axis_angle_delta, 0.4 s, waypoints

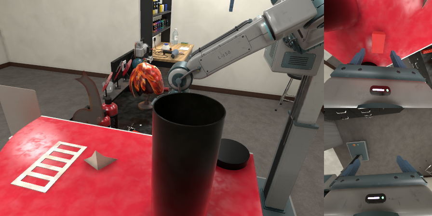R 353 -529 475, 0 0 -100, 0 -100 0, 110. L 486 641 149, -1 0 -100, 76 -65 0, 76. Camera 396 1238 566, 21 -86 -46, -97 -25 3

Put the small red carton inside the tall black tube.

right position: 0.0 0.0 0.0; rotation: 0.50 -0.87 -0.05 0.1
left position: 0.0 0.2 -8.5; rotation: 0.05 -0.20 0.98 1.8
